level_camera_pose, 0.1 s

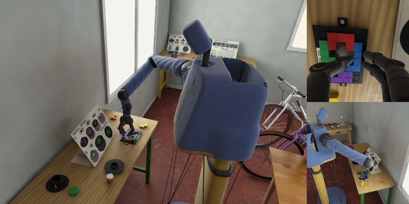R -168 1193 1521, -3 100 2, -95 -3 31, 24, tips 0 -24 177, 15 22 178, -15 22 178. Base. Camera 1230, 2 50 86, 100 -5 0
R458798630497600502405497531024t500500500i500500500m500500500 B500500500

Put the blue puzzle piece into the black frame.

R458798629497600502405497531024
